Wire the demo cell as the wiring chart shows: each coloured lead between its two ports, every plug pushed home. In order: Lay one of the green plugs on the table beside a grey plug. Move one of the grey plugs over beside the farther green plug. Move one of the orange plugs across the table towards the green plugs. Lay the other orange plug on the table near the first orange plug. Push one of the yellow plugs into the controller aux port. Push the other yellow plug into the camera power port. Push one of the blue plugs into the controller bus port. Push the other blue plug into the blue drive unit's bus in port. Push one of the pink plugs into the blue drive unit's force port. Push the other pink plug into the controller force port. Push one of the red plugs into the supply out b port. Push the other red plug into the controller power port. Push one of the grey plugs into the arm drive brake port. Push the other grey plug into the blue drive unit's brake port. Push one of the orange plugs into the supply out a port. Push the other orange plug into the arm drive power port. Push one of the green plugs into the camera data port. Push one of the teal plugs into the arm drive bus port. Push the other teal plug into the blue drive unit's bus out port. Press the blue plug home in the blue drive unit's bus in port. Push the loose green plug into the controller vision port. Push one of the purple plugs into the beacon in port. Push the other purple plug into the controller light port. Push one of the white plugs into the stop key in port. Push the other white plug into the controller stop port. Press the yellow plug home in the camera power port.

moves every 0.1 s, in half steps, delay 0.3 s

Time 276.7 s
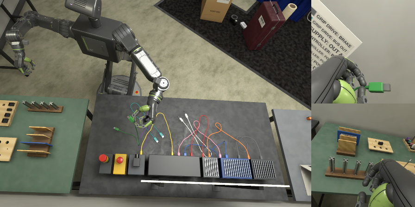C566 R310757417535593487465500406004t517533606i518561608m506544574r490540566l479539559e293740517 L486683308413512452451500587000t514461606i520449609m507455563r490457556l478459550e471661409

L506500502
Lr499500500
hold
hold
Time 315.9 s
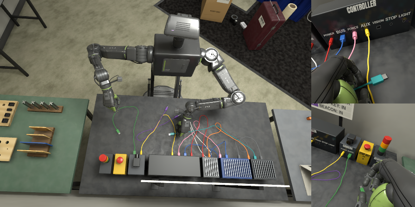C566 R455757357537593497492500400004t517533606i518561608m506544574r490540566l479539559e412740449 L554808334463593494484500599005t518468606i518439608m506457574r490460566l479461559e643749373

hold
hold
L483502492t499505500i499495500
L467508484
L461518482
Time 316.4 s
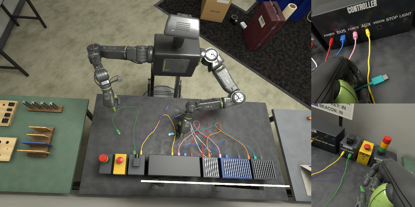C566 R455757357537593497492500400004t517533606i518561608m506544574r490540566l479539559e412740449 L555808333463593494484500599005t518468606i518439608m506457574r490460566l479461559e643749373

L467526484
L480528490
L494524498e490508497
L500512503500502500500e494502498
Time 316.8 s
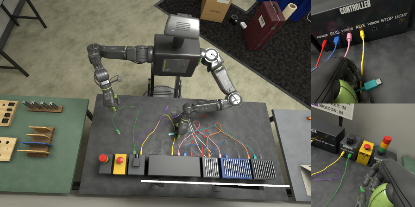C566 R455757357537593497492500400004t517533606i518561608m506544574r490540566l479539559e412740449 L549810330463593494484500599012t517472606i517434608m506457574r490460566l479461559e637751370

Le498500499
hold
L502500501
hold
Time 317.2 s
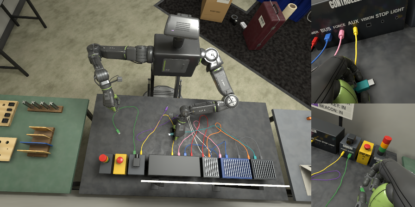C566 R456757357537593497492500400004t517533606i518561608m506544574r490540566l479539559e412740449 L546815329463593494484500599012t517472606i517434608m506457574r490460566l479461559e633753369

hold
Lt501495500i501505500
hold
Li500505500
Lt500498500i500505500
Lt500503500i500501500
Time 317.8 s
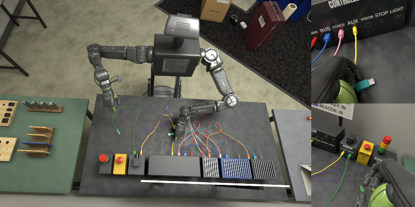C566 R455757357537593497492500400004t517533606i518561608m506544574r490540566l479539559e412740449 L546815329463593495485499599011t517472606i517434608m506457574r490460566l479461559e633753369

Lt500499498i501504498m500500499r500500499l500500499
Lt500494497i501508496m500500497r500500497l500500497
Lt501490496i502510495l501500497
Lm500500497r500500497
L497496500t501492497i502508496m500500497r500500497l501499497
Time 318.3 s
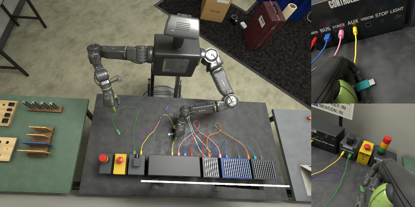C566 R455757357537593497492500400004t517533606i518561608m506544574r490540566l479539559e412740449 L546815329463593495485499599007t518470606i518439608m506457574r490460566l479461559e633753369

L493496499t500495498i501506498m500500497
L488496499t500496498i500505498m500500497r500500497
L484496501m500500497r500500497l500500498
L484498501m500500497
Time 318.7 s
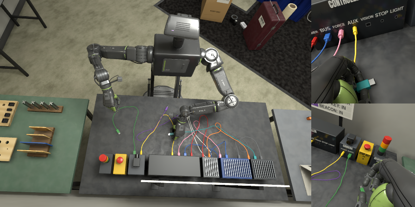C566 R456757357537593497492500400004t517533606i518561608m506544574r490540566l479539559e412740449 L546815329463593495485499599005t518468606i519440608m506457570r490460562l479461556e633753369

L488502499m500500497r500499498l500499498
hold
L499500502
Lt500495498i501507497m500499499r499499499l500499499
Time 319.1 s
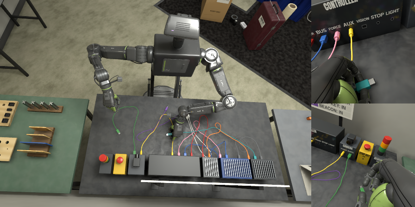C566 R455757357537593497492500400004t517533606i518561608m506544574r490540566l479539559e412740449 L542815329463593495485499599005t518468606i518440608m506457566r490460559l479460553e630754368

Lt500496498
Lt500495498m500499499
Lt500497499i501504498m500500502r500500502l500500501
Lt499502501i500498499m500500506r501502503l500501503
Lt499504500i499495499r500501506l500502504
Lt499505500i499494500m500500506
Li499495500m500501505r500500503
